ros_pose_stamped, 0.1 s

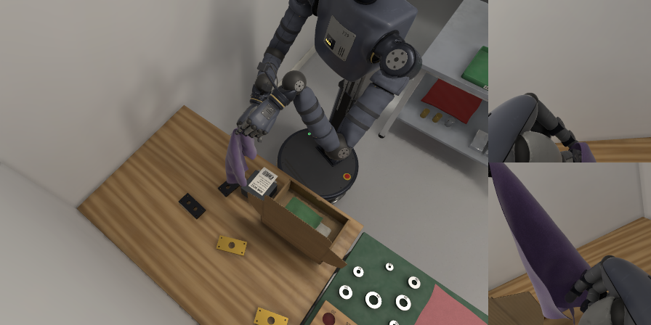R 535 72 325, 22 82 -53, 97 -26 0, 18, tips 15 23 124, 15 70 126, 7 44 74, -10 40 66, -22 39 60. L 602 106 502, 57 -29 -77, -75 -56 -34, 0, tips 15 -40 125, 17 -53 126, 7 -45 63, -10 -43 56, -22 -42 51. Base. Camera 854 600 1386, -20 -40 -89, -84 54 -5
right_pose: {position: {x: 0.5353, y: 0.0720, z: 0.3247}, orientation: {x: -0.696, y: -0.532, z: -0.383, w: 0.294}}
right_gripper: {position: 0.0183}
right_thumb: {thumb_x: 0.0149, thumb_y: 0.0233, thumb_z: 0.1242}
right_index: {index_x: 0.0149, index_y: 0.0696, index_z: 0.1257}
right_middle: {middle_x: 0.0066, middle_y: 0.0436, middle_z: 0.0745}
right_ring: {ring_x: -0.0103, ring_y: 0.0401, ring_z: 0.0664}
right_little: {little_x: -0.0215, little_y: 0.0392, little_z: 0.0595}
left_pose: {position: {x: 0.6017, y: 0.1060, z: 0.5022}, orientation: {x: -0.817, y: 0.467, z: -0.338, w: 0.014}}
left_gripper: {position: 0.0000}
left_thumb: {thumb_x: 0.0151, thumb_y: -0.0400, thumb_z: 0.1251}
left_index: {index_x: 0.0173, index_y: -0.0534, index_z: 0.1262}
left_middle: {middle_x: 0.0066, middle_y: -0.0448, middle_z: 0.0625}
left_ring: {ring_x: -0.0100, ring_y: -0.0432, ring_z: 0.0559}
left_little: {little_x: -0.0218, little_y: -0.0417, little_z: 0.0512}
base: {forward: 0.0000, left: 0.0000, turn_left: 0.000}

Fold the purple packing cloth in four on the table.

right_pose: {position: {x: 0.5346, y: 0.0714, z: 0.3247}, orientation: {x: -0.695, y: -0.532, z: -0.383, w: 0.294}}
right_gripper: {position: 0.0181}
right_thumb: {thumb_x: 0.0150, thumb_y: 0.0232, thumb_z: 0.1242}
right_index: {index_x: 0.0148, index_y: 0.0698, index_z: 0.1257}
right_ring: {ring_x: -0.0103, ring_y: 0.0401, ring_z: 0.0663}
right_little: {little_x: -0.0207, little_y: 0.0393, little_z: 0.0592}
left_pose: {position: {x: 0.6014, y: 0.1057, z: 0.5023}, orientation: {x: -0.817, y: 0.467, z: -0.338, w: 0.014}}
left_gripper: {position: 0.0006}
left_thumb: {thumb_x: 0.0167, thumb_y: -0.0585, thumb_z: 0.1183}
left_index: {index_x: 0.0194, index_y: -0.0343, index_z: 0.1182}
left_ring: {ring_x: -0.0102, ring_y: -0.0435, ring_z: 0.0557}
left_little: {little_x: -0.0213, little_y: -0.0413, little_z: 0.0516}
